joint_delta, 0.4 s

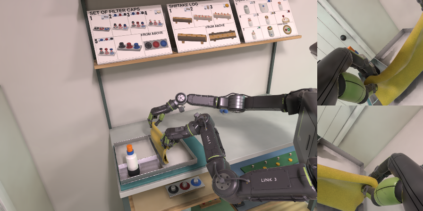R joints 74 19 -51 37 85 -41 -36, 771 -165 127, 35 23 -91, 76 49 42, 0, tips 20 44 123, 18 57 126, 6 49 123, -10 43 56, -22 42 51. L joints 62 0 -62 80 -7 -94 71, 627 -9 122, 41 13 -90, -86 -27 -43, 1, tips 14 -39 123, 25 -55 125, 9 -55 125, -10 -43 56, -22 -42 51. Torso joints 405. Base. Camera 309 729 699, 38 -83 -41, -92 -38 -9

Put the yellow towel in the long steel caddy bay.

R494492506485505506482500t500528485i502479491m499489493r500500500l500500500 L490500499496497507506499t505469484i495517492m495515492r500500500l500500500
